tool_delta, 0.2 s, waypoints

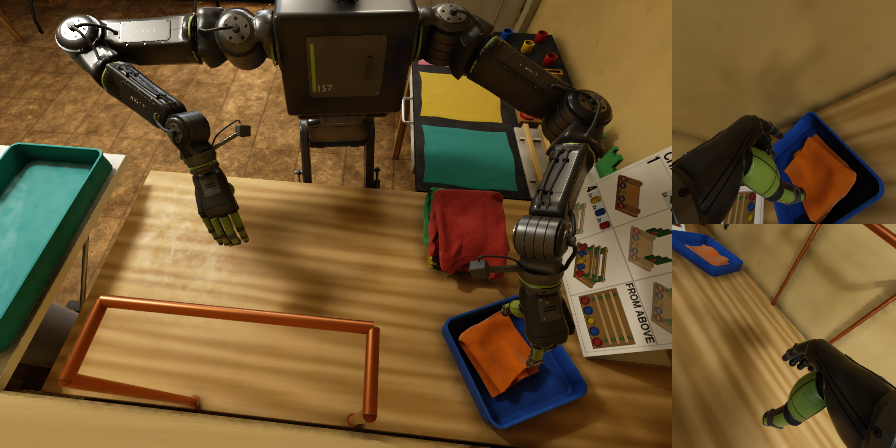R -223 659 403, 11 99 -5, 33 -8 -94, 82, tips 15 -1 125, 21 96 126, 4 95 126, -13 96 122, -28 96 107. L 346 651 145, 10 100 -1, -20 3 98, 56, tips 15 2 125, 15 -96 126, 6 -44 74, -10 -40 66, -21 -39 60. Base. Camera 812, 0 86 52, 100 0 0

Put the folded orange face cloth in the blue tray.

R500500500500500500512t500492499i500507499m500508499r500508500l500507497 L523533485502502505509t500508499i500493499m500500500r500500499l501500499 B500500500
